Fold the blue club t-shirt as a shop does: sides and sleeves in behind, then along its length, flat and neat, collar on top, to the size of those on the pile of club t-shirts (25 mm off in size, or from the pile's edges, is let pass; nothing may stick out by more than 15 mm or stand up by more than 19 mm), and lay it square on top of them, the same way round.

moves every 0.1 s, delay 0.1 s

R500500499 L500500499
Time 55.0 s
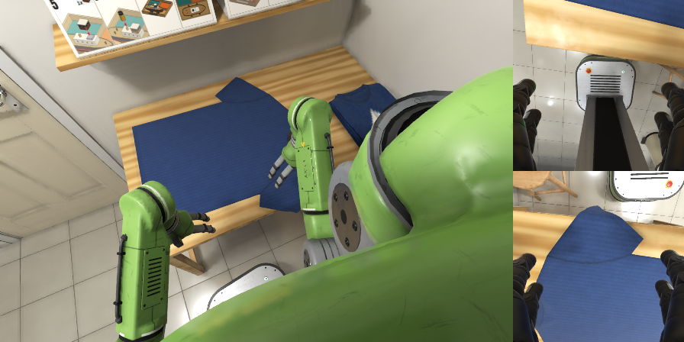C562 R532667339500600500413500450126t518426647i518574647m482574647r482426647e538627266 L453667288500600500587500550126t518574647i518426647m482426647r482574647e452623213

hold
Re500505502
hold
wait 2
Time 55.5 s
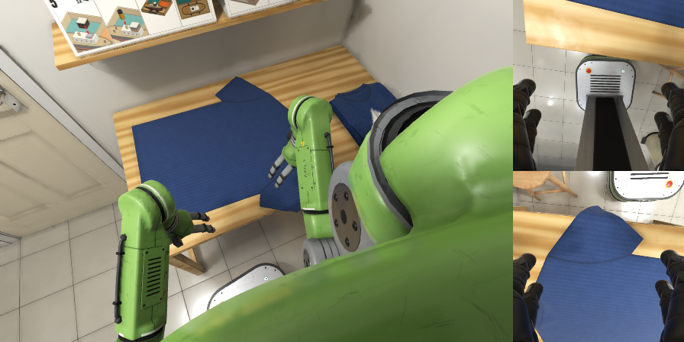C562 R532666339500600500413500450126t518426647i518574647m482574647r482426647e538627266 L453666288500600500587500550126t518574647i518426647m482426647r482574647e452622213

hold
B502499499
B509496496
B520490491
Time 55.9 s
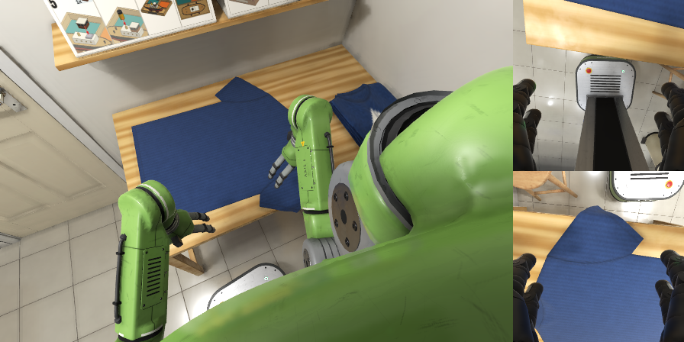C562 R532666339500600500413500450126t518426647i518574647m482574647r482426647e538627267 L453666288500600500587500550126t518574647i518426647m482426647r482574647e452622214

B532483486
B542478482
B549476479
B550475478
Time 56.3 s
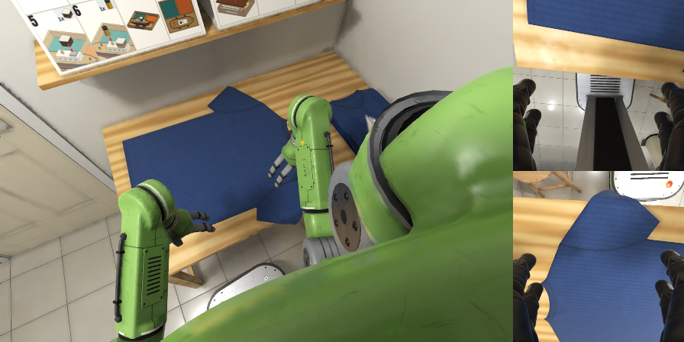C562 R532666340500600500413500450126t518426647i518574647m482574647r482426647e538627266 L453666289500600500587500550126t518574647i518426647m482426647r482574647e452623212

B548476479
R501498496 B542479481
B532483485
B520489490
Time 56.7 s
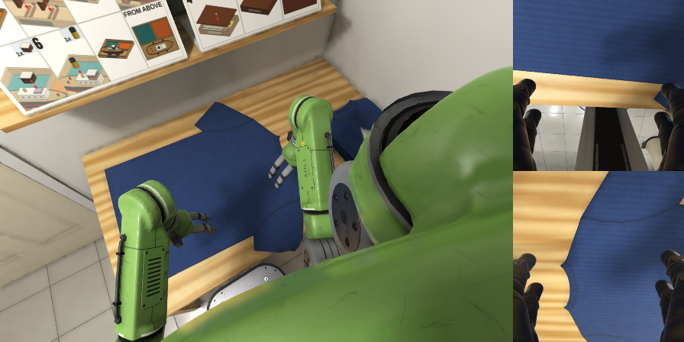C563 R532667338500600499413500450126t518426647i518574647m482574647r482426647e538627263 L453666287500600499587500550126t518574647i518426647m482426647r482574647e452622211

B508496496
hold
hold
hold
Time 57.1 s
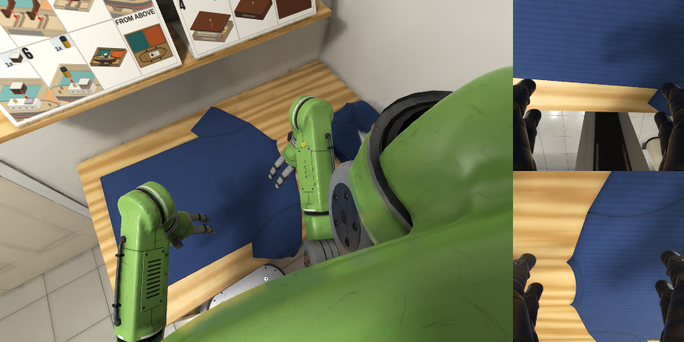C563 R532666338500600500413500450126t518426647i518574647m482574647r482426647e538627265 L453666287500600500587500550126t518574647i518426647m482426647r482574647e452622212

hold
hold
hold
hold
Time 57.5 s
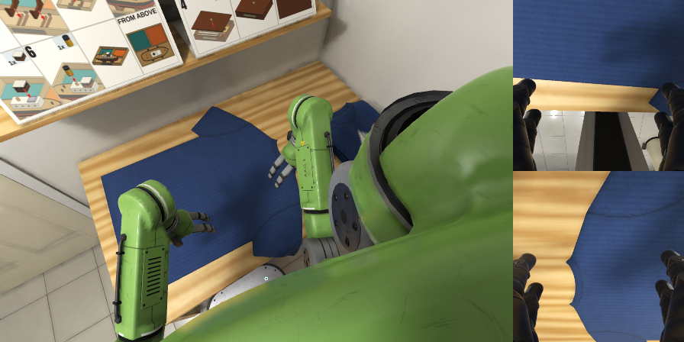C562 R532666339500600500413500450126t518426647i518574647m482574647r482426647e538627266 L453666288500600500587500550126t518574647i518426647m482426647r482574647e452622213

hold
hold
hold
hold
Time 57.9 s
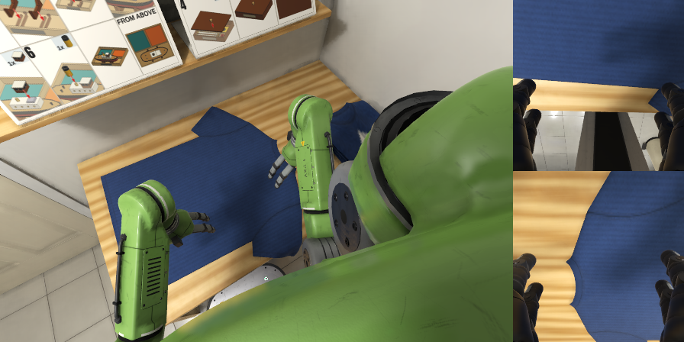C562 R532666339500600500413500450126t518426647i518574647m482574647r482426647e538627266 L453666288500600500587500550126t518574647i518426647m482426647r482574647e452622213

Re500499500 Le500507502
R501500501500502500500 L499500499500498500500
R504499503500508500500 L493501496500492500500
R507497505500514500500e499496505 L487503492500487500500
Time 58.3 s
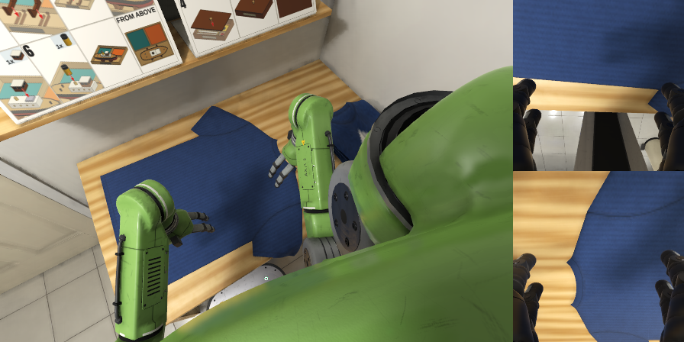C562 R532665339500600500412500453126t518426647i518574647m482574647r482426647e538626266 L453665288500600500585500552126t518574647i518426647m482426647r482574647e452624213

R509497506500517500500e499493505 L485504490500484500500e502506493
R509497506500518500500e500494506 L485503490500483500500e503506494
R508497506500518500500e500496506 L484504490500483500500e503504494
R509497507501518500500e500496506 L484504491500484501500e503503494
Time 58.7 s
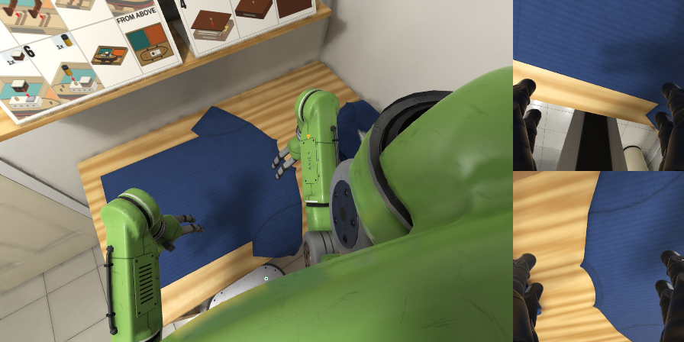C562 R536665342500600499403500477126t518426647i518574647m482574647r482426647e538625269 L446667284501600500570499571126t518574647i518426647m482426647r482574647e453626211

R509498507501518499500e500497502 L485503491500484501500e503504495
R509497507500517499500 L485503491499484500500
R508497506500517500500 L484503491499483500500
R509497506500518500500 L484504490500483501500
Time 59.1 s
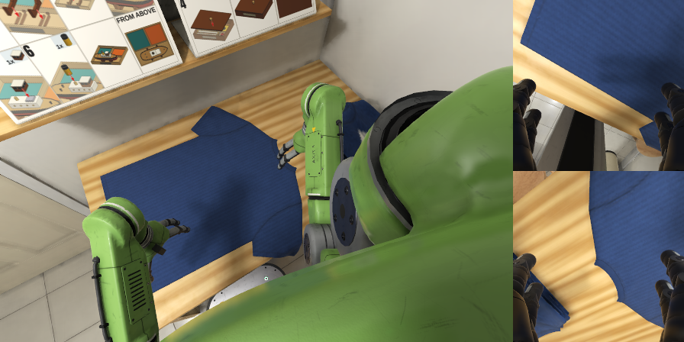C562 R540663346500600500400500504126t518426647i518574647m482574647r482426647e538623272 L439668280501600500550500586126t518574647i518426647m482426647r482574647e455627208

R509498506500518500500e501496506 L485504491500484501500
R509498507500517500500e501494506 L485504491500484500500
R508497506501517500500 L484503491500484500500
R508497506501517500500 L485503490500484501500
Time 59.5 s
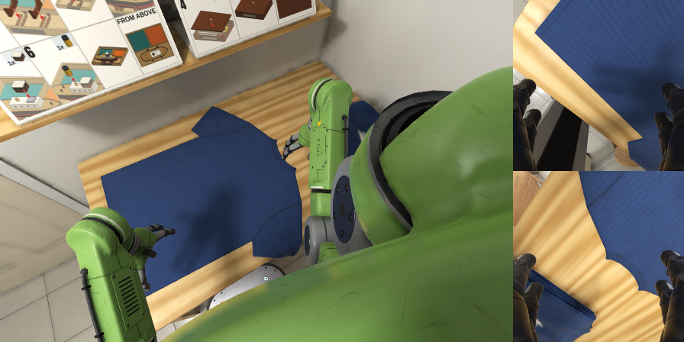C562 R544663349500600500405500530126t518426647i518574647m482574647r482426647e538622275 L432671277501600500527499596126t518574647i518426647m482426647r482574647e457629207

R509497506500518500500 L485503490500484501500
R509498506500518500500e501496508 L485503491500483500500
R508497507500517499500 L484504491499483500500
R508497506500517499500 L484504491499484501500
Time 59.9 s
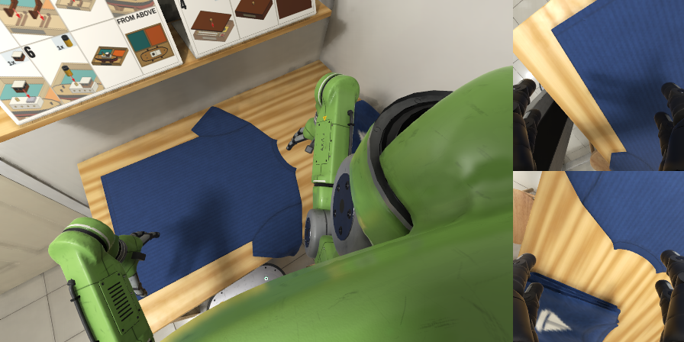C562 R547662351500600500415500552126t518426647i518574647m482574647r482426647e539622278 L426672273501600501505499600126t518574647i518426647m482426647r482574647e459630207

R509498506500518500500 L485504491500484501500
R509497506500518500500e502497507 L485503491500484501500
R509497507501517500500e502494507 L485503490500484500500e502506505
R509497506501517500500e502498507 L484503490500484500500
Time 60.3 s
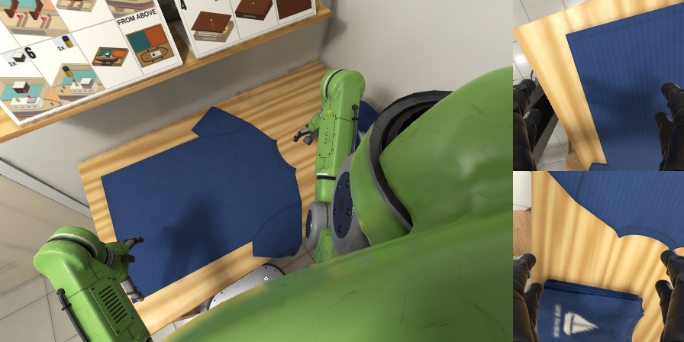C562 R551662354500600499432501573126t518426647i518574647m482574647r482426647e540622282 L419674270500600500480500598126t518574647i518426647m482426647r482574647e461631208

R509497506500517500500e502498508 L484503490500483500500
R507497506500516500500e502496507 L486502492500485501500
R504498503500510500500 L492502495499491501500
hold
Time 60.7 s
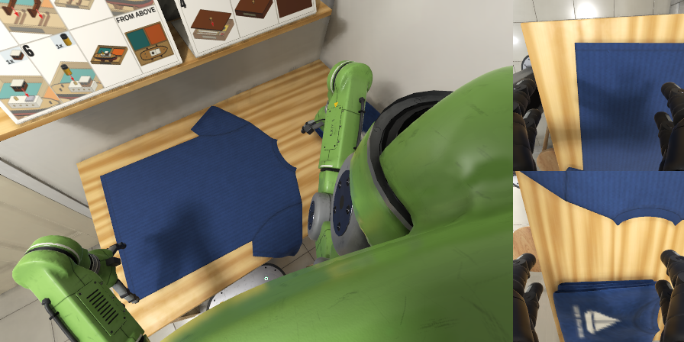C562 R555660358500600499454500589126t518426647i518574647m482574647r482426647e541619285 L412675266500600500455500589126t518574647i518426647m482426647r482574647e461633210

L500499499500500500500
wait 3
R500500499
hold
R500499498
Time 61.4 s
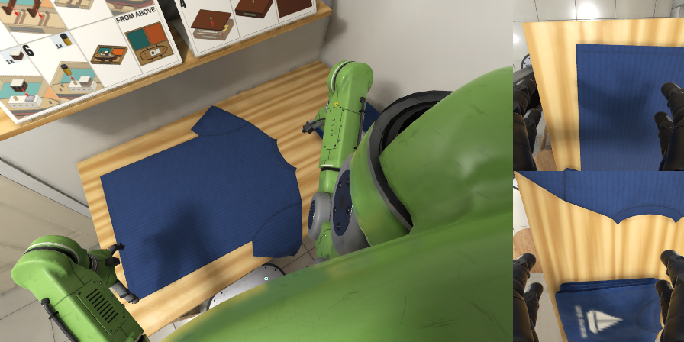C562 R555660358500600500455500589126t518426647i518574647m482574647r482426647e541619285 L412674266500600500455500589126t518574647i518426647m482426647r482574647e461633210

hold
hold
R498501497 L500501499t500499500i500501500m500501500r500499500
R486512488t500503500i500499500m500499500r500501500 L500505498t500498501i500502501m500502501r500498501
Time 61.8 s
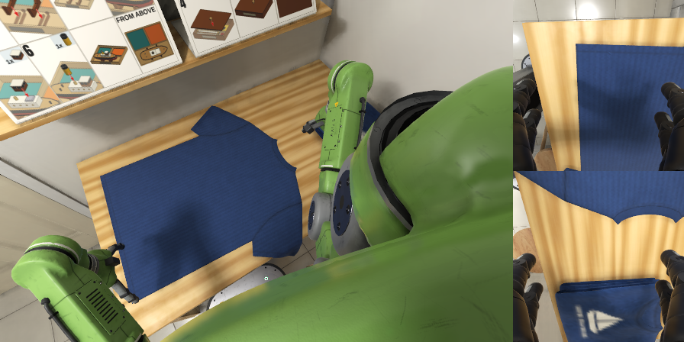C562 R555659357500600500455500589126t518426647i518574647m482574647r482426647e541618285 L412675266500600500455500589126t518574647i518426647m482426647r482574647e461633210

R473523478t500507503i500489504m500489504r500511504 L499508496t500492503i500511504m500511504r500489504
R467526473t500502500i500498500m500498500r500502500 L499510496t500498500i500502500m500502500r500498500
R468525473t500505499i500495499m500495499r500505499 L499511496t500495499i500505499m500505499r500495499
R470525474500500500500t500508498i500493498m500493498r500507498 L499511495t500494499i500504499m500504499r500496499
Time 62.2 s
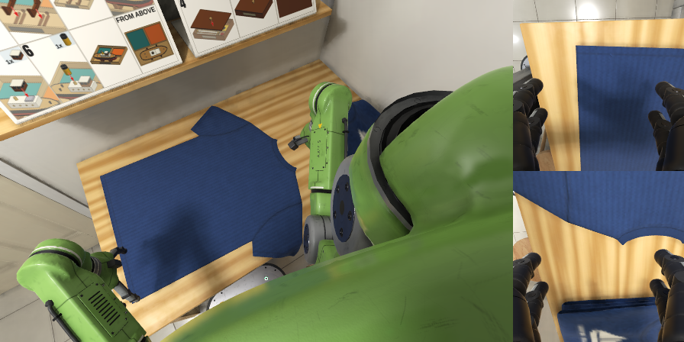C562 R543669349500600500455500589121t518431648i518568648m482568648r482432648e538624276 L411678265500600500455500589121t518569648i518432648m482432648r482568648e462634210

R472524475t500505501i500492502m500492502r500508502 L499510496t500492502i500512503m500512503r500488503
R474523476t500516503i500475503m500475503r500524503 L499510497t500502499i500499499m500499499r500501499
R476522477t500500499i500499499m500499499r500501499 L499510496t500499498i500502498m500502498r500498498
R477521478t500503498i500498497m500498497r500502497 L499510496t500493498i500504497m500504497r500496497
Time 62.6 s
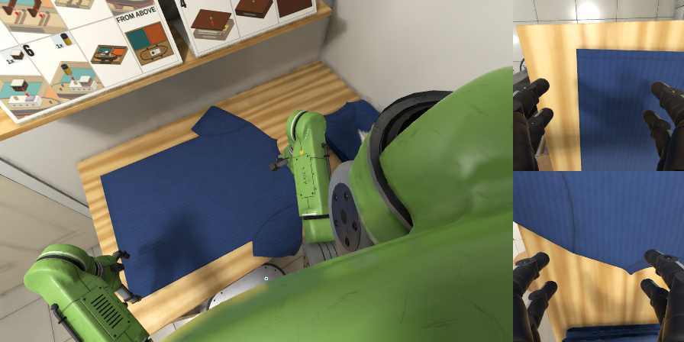C562 R531679338501600500455501589092t518444649i518552650m482552650r482448650e538630264 L411683263500600500455500589111t518564648i518438648m482438648r482562648e463635209

R479519480t500503498i500499497m500499497r500501497 L500511496t500489500i500509499m500509499r500491499
R482517482t500509500i500493499m500493499r500507499 L499511496t500489500i500510500m500510500r500490500
R484516482t500511500i500496500m500496500r500504500 L499510497t500496501i500509501m500509501r500491501
R487515482t500505500i500496500m500496500r500505500 L499510497t500505500i500501500m500501500r500499500
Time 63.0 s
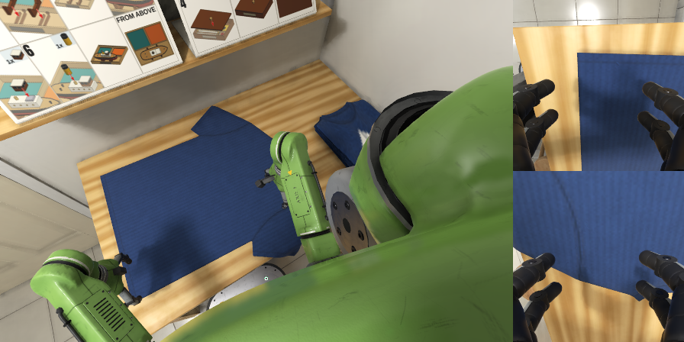C562 R522688330501600500455501589085t518448647i518550647m482550647r482450647e541633257 L410688262500600500455500589089t518552647i518447647m482447647r482553647e464636208

R489514482t500504500i500496500m500496500r500504500 L499510496t500501500i500504500m500504500r500496500
R500500500500500500500t500506500i500496500m500496500r500504500 L500500500t500493499i500504499m500504499r500496499
Ri500496500m500496500r500505500 Lt500487500
R503496504t500501500i500496500m500496500 L501497501t500495500i500505500m500505500r500495500
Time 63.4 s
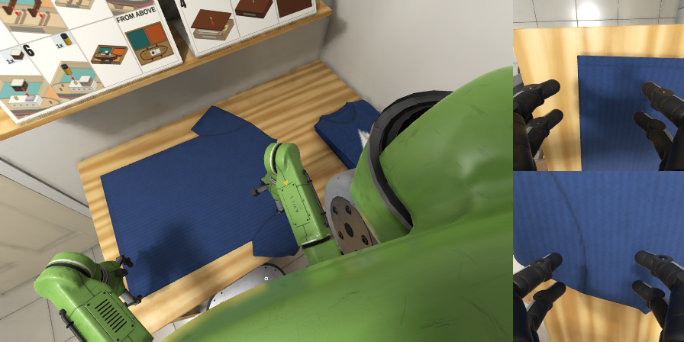C562 R520690328501600500455500589074t518456647i518546647m482546647r482454647e543633254 L410690262500600500455500589082t518550647i518452646m482452646r482548646e465636209

Rt500501500i500496500m500496500r500504500 Lt500498500i500504500m500504500r500496500
Rt500507499i500490499m500490499r500510499
Rt500518497i500477496m500477496r500523496 Lt500498500i500502500m500502500r500498500
Rt500513498i500483497m500483497r500518497 Lt500497500
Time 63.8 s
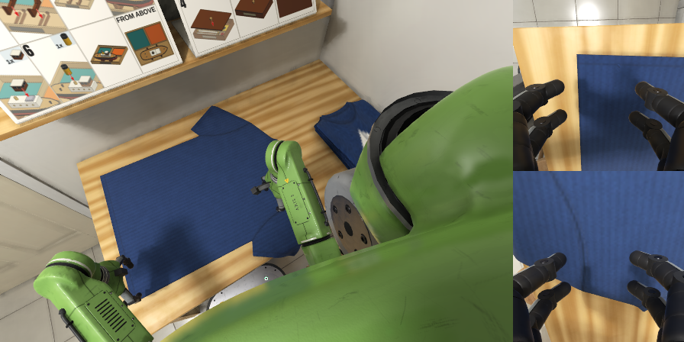C562 R520690327501600500455501589060t518462646i518538646m482538646r482462646e543633254 L410690262500600500455500589074t518546647i518456646m482456646r482544646e465636208

R497501496t500494501i500507501m500507501r500492501 L500501499t500499500i500499500m500499500r500501500
R490505489 L500505499
R484508482t500496501i500508502m500508502r500492502e510505492 L500508498t500499500i500502500m500502500r500498500e501500500
R483509479t500499500i500503500m500503500r500497500e507504495 L500508497t500495500i500508500m500508500r500492500e502501500
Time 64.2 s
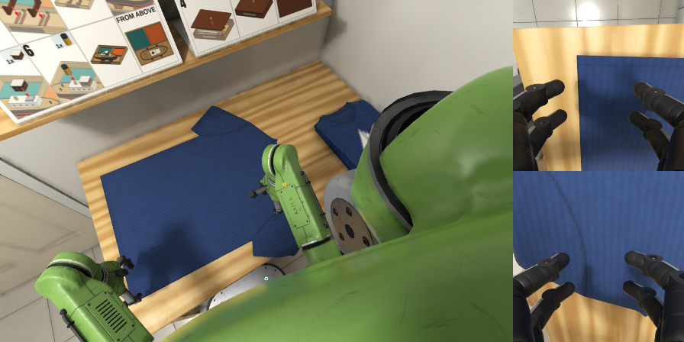C562 R517692324501600500455501589060t518461647i518538647m482538647r482462647e544633253 L410691261500600500455500589072t518544647i518456646m482456646r482544646e465636208

R486509480500500501500t500501500i500498500m500498500r500502500e512502492 L499508497t500496500i500503500m500503500r500497500e501500499
R489509481t500501500i500499500m500499500 L499508498t500494499i500509499m500509499r500491499
R492509482t500501500r500501500 L500508498t500499500i500501500m500501500r500499500
R495509484500500501500t500506499i500492499m500492499r500508499 L500509498t500497500i500504500m500504500r500496500
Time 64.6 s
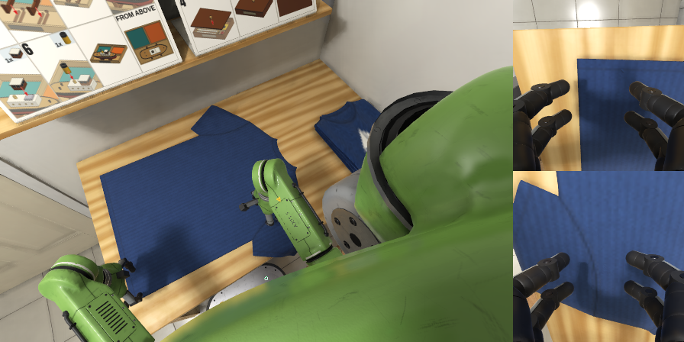C562 R511695316501600500455500589058t518463647i518537647m482537647r482463647e549634250 L409694261500600500455500589059t518539646i518463646m482463646r482537646e465636208

R499508487t500501500i500499500m500499500r500501500 L500509498t500493499i500509499m500509499r500491499
R503508488t500503500i500496500m500496500r500504500 L499508498t500499500i500501500m500501500r500499500
R505508488t500509499i500488498m500488498r500512498 L499508498t500495499i500507499m500507499r500493499
R506508487t500503500i500498500m500498500r500502500 L500508498t500499501i500498501m500498501r500502501
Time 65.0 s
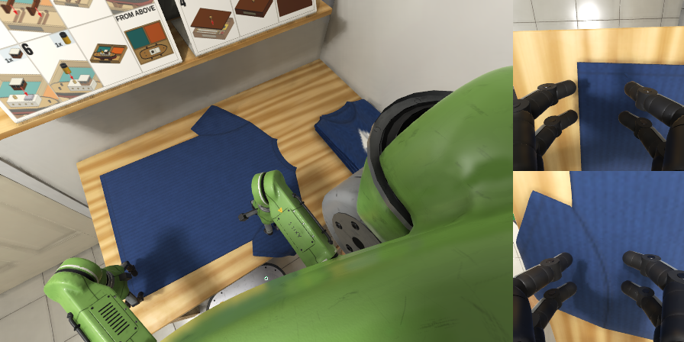C562 R511699310500600500455500589050t518467646i518533646m482533646r482467646e553633247 L409698260500600500455500589051t518535646i518468646m482468646r482532646e466636208

R507508486t500506499i500492499m500492499r500508499 L500508498t500497501i500500501m500500501r500500501
R509508485t500499501i500503501m500503501r500497501 L500509498t500498500i500504500m500504500r500496500
R510508485t500501500i500499500m500499500r500501500 L499509498t500499500i500501500m500501500r500499500
R511508484t500499501i500502501m500502501r500498501 L499508498t500497499i500504499m500504499r500496499
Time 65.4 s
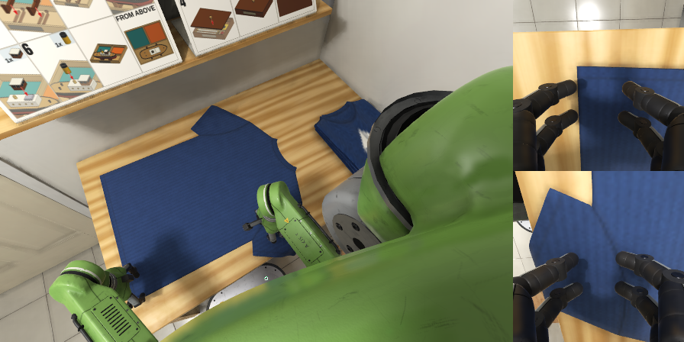C562 R514703304500600500455500589039t518472646i518527646m482527646r482473646e557632242 L409702259500600500455500589045t518532646i518470646m482470646r482530646e466637208

R512508483t500501500i500499500m500499500r500501500 L500508498t500490498i500512497m500512497r500488497
R512507482t500504499i500494499m500494499r500506499 L500509498t500497500i500502500m500502500r500498500
R511506485t500501500i500499500m500499500r500501500 L499507498t500495499i500507499m500507499r500493499
R506503492 Lt500502501i500496502m500496502r500504502
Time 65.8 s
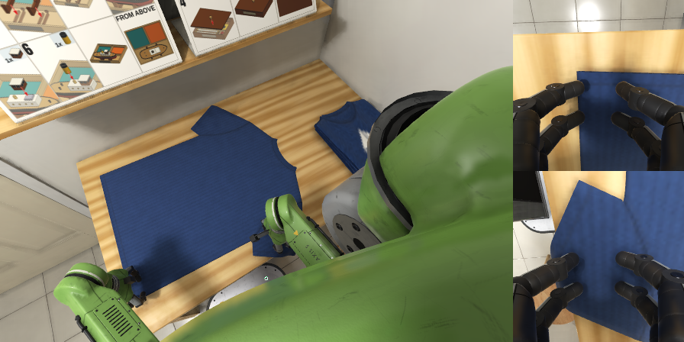C562 R519706296500600500455500589035t518474646i518525646m482525646r482475646e562628236 L409706258500600500455500589034t518526646i518476645m482476645r482524645e467637208

Ri500503501m500503501r500497501
R500500500 L500500500
R500500500
Li500499500m500499500r500501500
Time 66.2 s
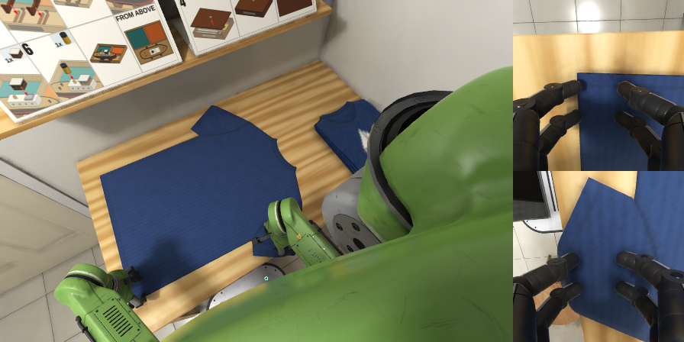C562 R520706295500600500455500589038t518473647i518527647m482527647r482473647e563627234 L408706258500600500455500589037t518527646i518474647m482474647r482526647e467637208

L500500500
R500502500 L500502500
R500504500 L500504501
R500506500 L499506501
R500507500 L499508501
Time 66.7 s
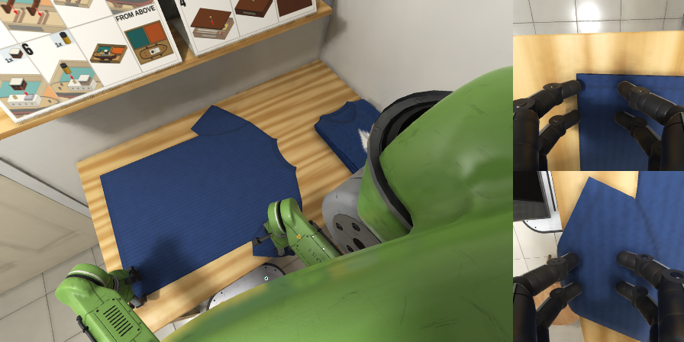C562 R520707295500600500455500589038t518473647i518527647m482527647r482473647e563627234 L408707258500600500455500589038t518527646i518473647m482473647r482527647e466637208

R500507500 L499507502
R500506500 L499505502
R500504500 L500504501
hold
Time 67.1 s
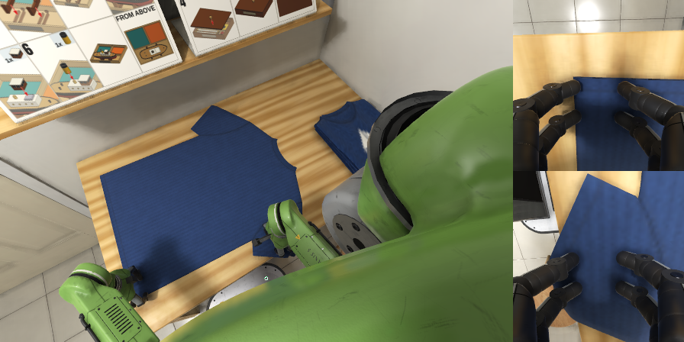C562 R520710295500600500455500589037t518473647i518527647m482526646r482473647e563628235 L408710259500600500455500589038t518527646i518473647m482473647r482526646e466638209

hold
Lt500501501r500502501
hold
Rt500502500i500498500m500498500r500502500 Lt500499501i500502500m500502500r500499501
R500502501t500505499i500492498m500493498r500508498 L500502501t500497499i500505499m500505499r500496499
R499502502t500513497i500482495m500482495r500518495 Lt500489497i500516496m500516496r500484496
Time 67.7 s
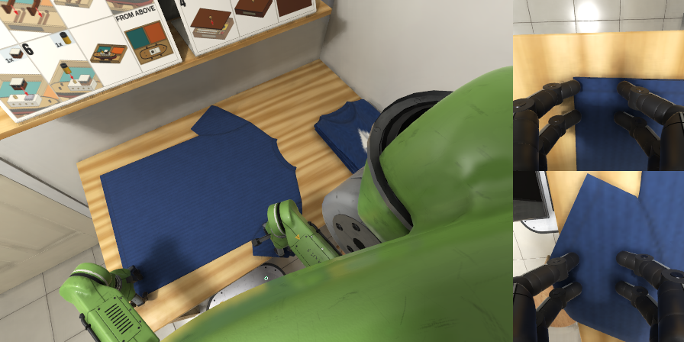C562 R519710296500600500455500589037t518473647i518526647m482526646r482473646e563628235 L408710259500600501455499589037t518526647i518473646m482473646r482526646e465638209

R499502502t500521492i500470488m500470488r500530488 L499502502t500480493i500528489m500528489r500472489
R499501502t500525489i500466483m500465483r500534483 L499502502t500475489i500534483m500534483r500466483
R499500502t500517493i500478489m500477489r500522490 L499501502t500482493i500524489m500524489r500476489
R499500502t500510497i500488496m500486495r500514495 L499500502t500490497i500512496m500515494r500485494
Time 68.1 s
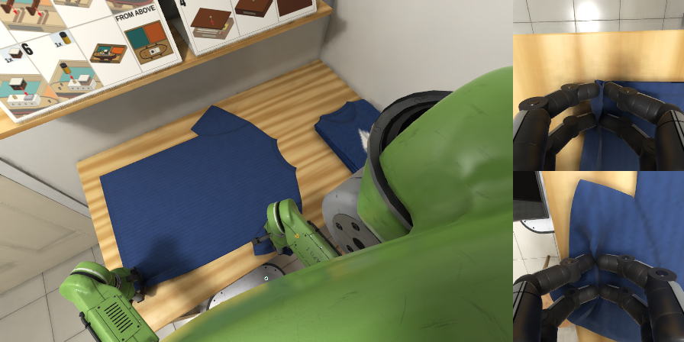C562 R519710296500600500455500589000t518489642i518505640m482507640r482492640e562629235 L408710260500600500455500589002t518511642i518493640m482492641r482508641e465638209

R499500502t500508498i500490497m500489496r500512496 L499500502t500492498i500509498m500513496r500487496
R499500502t500509497i500489496m500488495r500513495 L499500502t500490497i500512496m500515494r500485494
R498500503t500509497i500489496m500488495r500512495 L498500503m500515494r500486494
R498500503t500511496i500487494m500486494r500515494 L498501503t500488495i500514493m500518492r500483492
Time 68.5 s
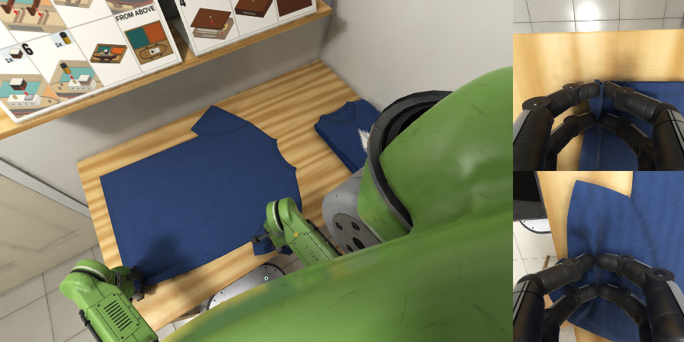C562 R519711297500600500455500589000t518490643i518506642m482506642r482493642e561629236 L407710261500600500455500589000t518510643i518494642m482492643r482507642e464638210

R498500503t500515493i500481490m500480490r500520490 L498501503t500486493i500517491m500521490r500480490
R499500503t500517491i500478488m500477487r500523487 L499501503t500484492i500520489m500524488r500477488
R499500502t500521488i500472483m500472482r500528482 L499501503t500479488i500527483m500530481r500470481
R499500502 L499501502t500478488i500528483m500531480r500469481
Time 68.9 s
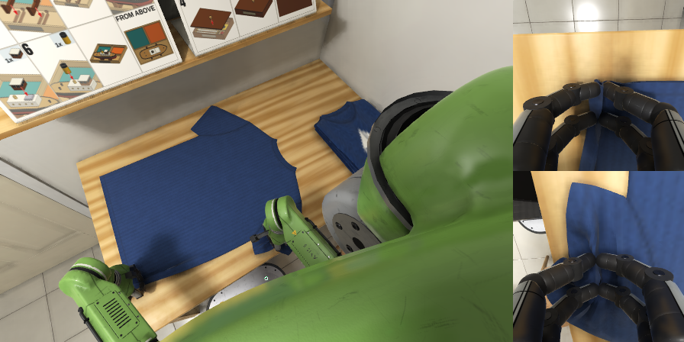C562 R518710298500600500455500589000t518491644i518505642m482506643r482493643e560630237 L406710262500600500455500589000t518509644i518494642m482492643r482507643e463639211

R499500502t500521489i500473484m500474484r500527484 Lr500470481
Ri500474484m500475484r500526484 Li500527484m500531481r500470482
Ri500475485m500476485 Lt500479488i500526484m500530482r500471483
Rt500522488i500472483m500473483r500528482 Lt500478488i500527484m500531481r500470482
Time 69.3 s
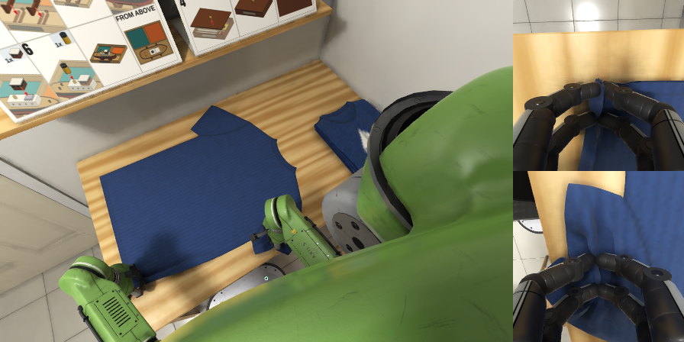C562 R518710299500600500455500589000t518491644i518505643m482504643r482494643e560630237 L406710263500600500455500589000t518509645i518495642m482491644r482507643e463639211

Rt500523487i500470481m500471481r500530480 Lt500477487i500528482m500533479r500469480
Rt500524487i500470480
Rt500524486i500469479m500471480r500531479 Lt500477486i500529481r500468479
hold
Rm500470480
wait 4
R499501501
hold
hold
R500501500
hold
R500500500 L500501500
R500493501 L500497500499500499500
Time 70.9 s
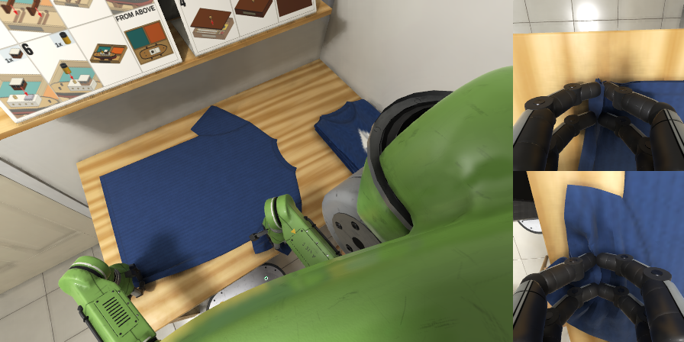C562 R518710299500600500455500589000t518491644i518505643m482504643r482494643e560630237 L406710263500600500455500589000t518509644i518495642m482491644r482507643e463639211

R499485502499500499500 L499493501
R499481504498500499500 L498491502498500499500
R498480505497500499500 L498490502498500499500
R496478508497500498500 L498490503498500499500
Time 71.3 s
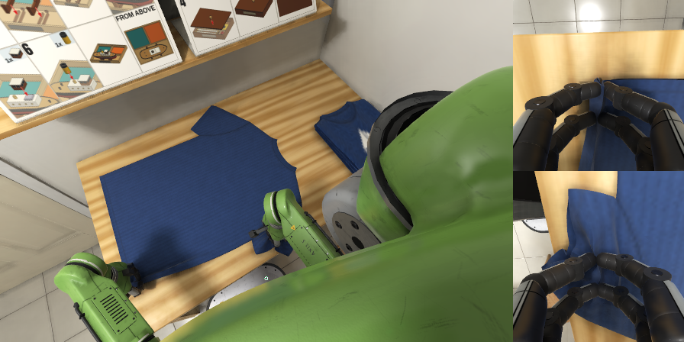C562 R518704300501600498455502589000t518491644i518506643m482504643r482494643e559630237 L406707263501600498455503589000t518509645i518496642m482491644r482507643e462639212

R495477511497500498500 L497489505497500498500m500534478
R494478514497500498500 L496490506497501498500
R492480516497500498500 L495491507497501499500
R491482518497500498500 L496491508497500499500
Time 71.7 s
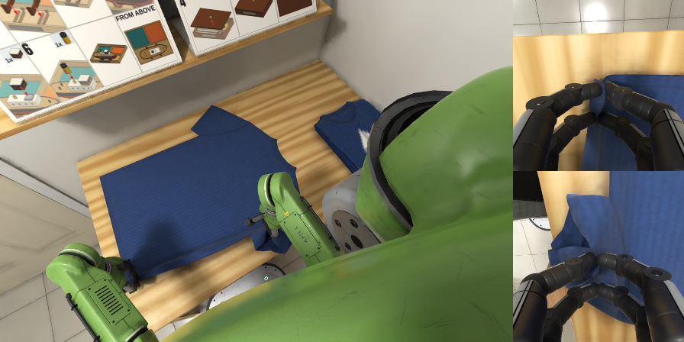C562 R516695304503600494455506589000t518491644i518506644m482504643r482494643e555631243 L405703265503600494455506589000t518509645i518496642m482491644r482507643e458638215

R490483520497500499500 L496491509497500498500
R490485520497500499500 L495493509498500498500
R490488519498500498500 L495494508498500499500
R491491516498500498500 L496495507498500499500
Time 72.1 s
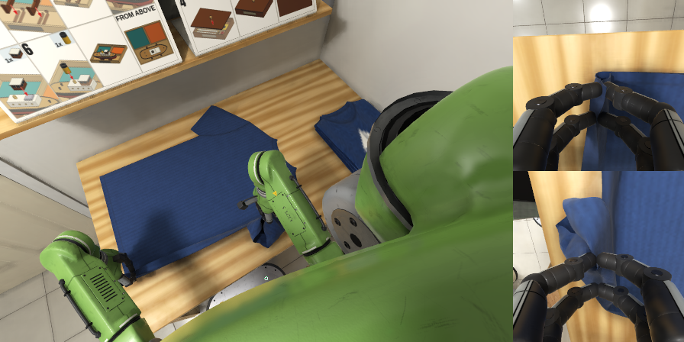C562 R511687314505599490456511589000t518491644i518506644m482504643r482494643e548632253 L403699269505599490456511589000t518509645i518496642m482491644r482507643e454638219

R494494512 L497497506
R497497507
hold
hold
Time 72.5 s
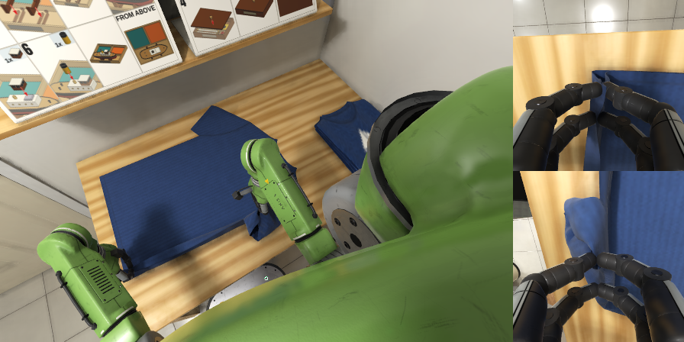C562 R509685318506599488456514589000t518491644i518506644m482504643r482494643e544632259 L402698271506599488456513589000t518509645i518496642m482491644r482507643e451638222

L501499499
hold
hold
R501499499
hold
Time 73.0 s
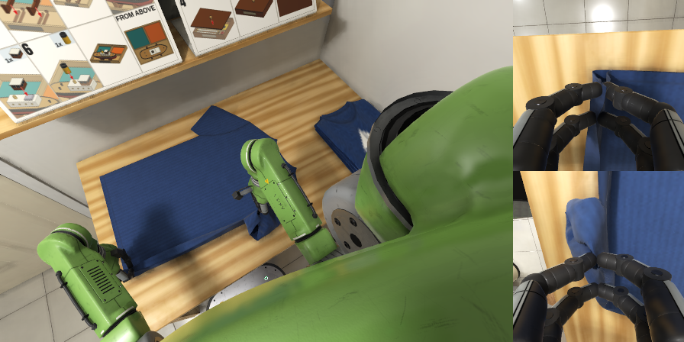C562 R509685318506599488456513589000t518491644i518506644m482504643r482494643e544632260 L402698271506599488456513589000t518509645i518496642m482491644r482507643e451638222

hold
hold
R497497507499500500500 L498496503499500499500
R492495515498500499500 L496494507498500499500
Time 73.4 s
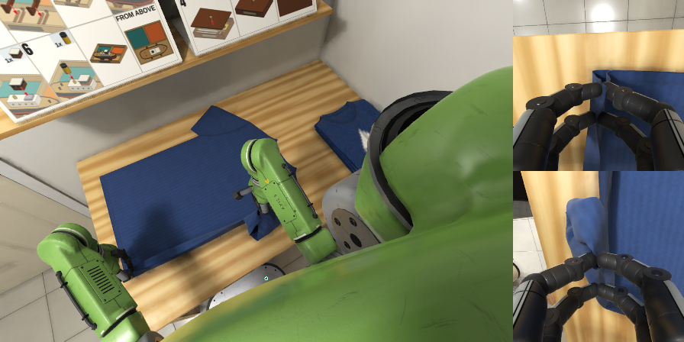C562 R509685318506599488456514589000t518491644i518506644m482504643r482494643e544632260 L402698271506599488456513589000t518509645i518496642m482491644r482507643e451638222

R490495519498500499500 L495494510498500499500
R490496519498500499500 L495495510497500499500
R491497519498500499500 L494495510498500499500
R491498519498500499500 L494496509498500499500
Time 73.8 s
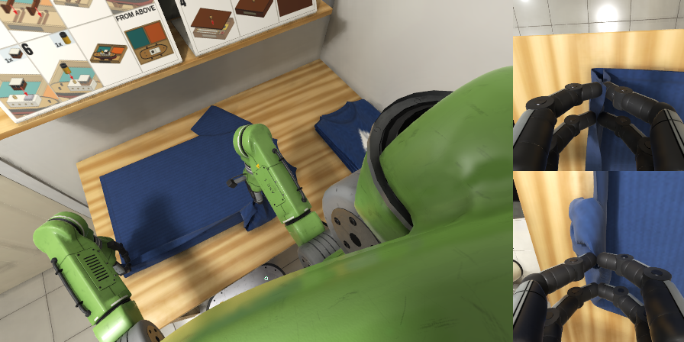C562 R505683326508598484456517588000t518491644i518506644m482504643r482494643e539631268 L399696275508598484456517588000t518509645i518496642m482491644r482507643e447637226

R491499518498500499500 L495497510498500499500
R491499518e488493521 L495498510498500499500
R491500518498500499500e488490521 L495500510498500499500e489499514
R491502518498500499500 L494501511498500499500e488500514
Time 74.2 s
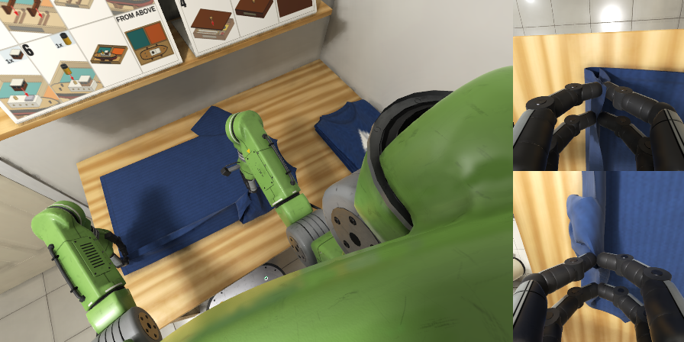C562 R501684335509598481456521588000t518491644i518506644m482504643r482494643e533630278 L397696279509598481456521587000t518509645i518496642m482491644r482507643e442636232

R491505519498500499500 L493502511498500499500e488498515
R491507519498500499500 L493502512498500499500
R491510518498500499500 L494504512498500499500
R491511518 L494505512498500499500
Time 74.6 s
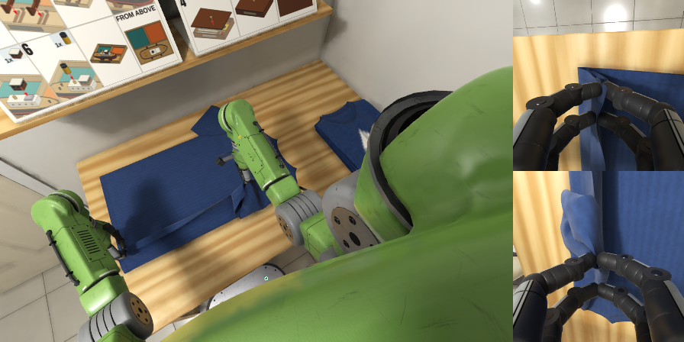C563 R497686343512597477457526586000t518491644i518506644m482504643r482494643e527628289 L394696285511597477457525587000t518509645i518496642m482491644r482507643e437634238

R491513519499500499500 L494506512498500499500
R491516519498500499500 L493507513498500499500
R491517519498500500500 L493508514498500499500
R492517517499500500500 L493508513498500499500
